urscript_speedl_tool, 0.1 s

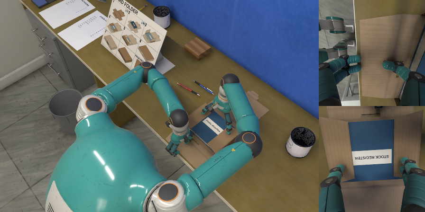R 173 1261 845, -17 98 -12, -64 -1 77, 126, tips 0 -74 146, 12 74 146, -12 74 146. L 10 1302 740, 2 100 2, 77 -3 64, 44, tips 0 31 129, 12 -30 130, -12 -30 130. Base. Camera 1302, -5 80 60, 100 7 0

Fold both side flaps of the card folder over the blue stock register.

speedl(in_tool([0.000, 0.000, 0.000, 0.00, 0.00, 0.00]), a=5) # right
rq_move(0) # right
set_thumb([0.000, 0.000, 0.000]) # right
set_index([0.000, 0.000, 0.000]) # right
set_middle([0.000, 0.000, 0.000]) # right
speedl(in_tool([-0.007, 0.007, 0.000, 0.00, 0.00, 0.00]), a=5) # left
rq_move(167) # left
set_thumb([0.000, 0.000, 0.000]) # left
set_index([0.000, 0.000, 0.000]) # left
set_middle([0.000, 0.000, 0.000]) # left
set_base([0.000, 0.000, 0.00])
